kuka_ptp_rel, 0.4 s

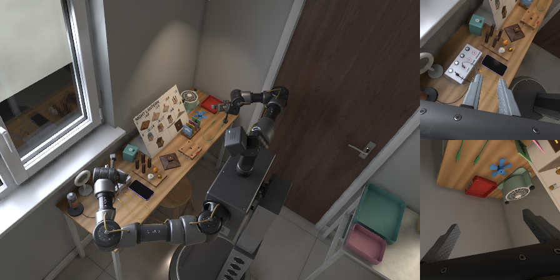R joints 40 94 -52 125 -67 -53 -14, 403 -647 275, 49 -57 -65, 76 65 0, 110. L joints 91 43 -80 100 -66 14 77, 572 165 352, 14 -58 -81, -97 -25 1, 27. Torso joints 790. Base. Camera -43 867 1744, 19 -63 -76, -88 -46 15

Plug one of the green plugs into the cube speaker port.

R: PTP_REL {A1 0.09, A2 0.25, A3 0.23, A4 0.22, A5 -1.10, A6 0.00, A7 1.16}
